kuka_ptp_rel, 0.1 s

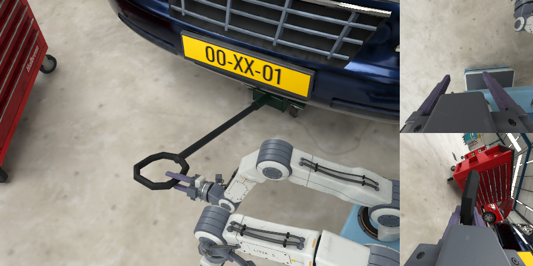R joints -16 66 95 14 -61 -70, 943 -46 471, 98 6 -19, 20 -41 89, 26. L joints 10 -8 110 0 78 -10, 558 232 743, 0 0 -100, 0 -100 0, 80. Torso joints 280. Camera 328 534 1755, 38 -49 -78, -84 -54 -8

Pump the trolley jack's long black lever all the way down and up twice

R: PTP_REL {A1 1.57, A2 -3.42, A3 2.34, A4 -2.07, A5 1.11, A6 2.06}
R: GRIP(0.0)
